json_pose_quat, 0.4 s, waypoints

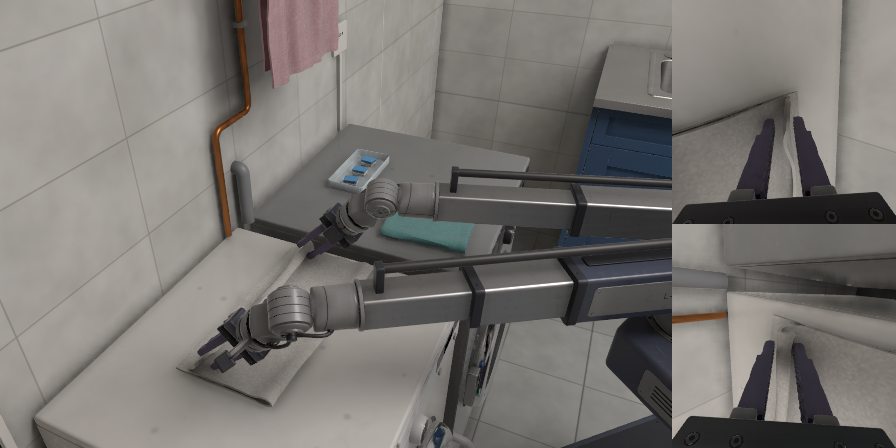R 551 692 886, 50 48 -72, -52 -50 -70, 22. L 311 941 886, 50 48 -72, 51 50 70, 22. Camera -420 965 1633, 78 -27 -56, -34 -94 -1
{"right": {"position": [0.551, 0.692, 0.886], "rotation": [0.346, -0.853, 0.362, -0.147], "gripper": 0.022}, "left": {"position": [0.311, 0.941, 0.886], "rotation": [0.147, 0.362, 0.853, 0.347], "gripper": 0.022}}

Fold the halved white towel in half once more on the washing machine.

{"right": {"position": [0.584, 0.720, 0.891], "rotation": [0.382, -0.847, 0.361, -0.077]}, "left": {"position": [0.346, 0.973, 0.890], "rotation": [0.152, 0.360, 0.848, 0.357]}}
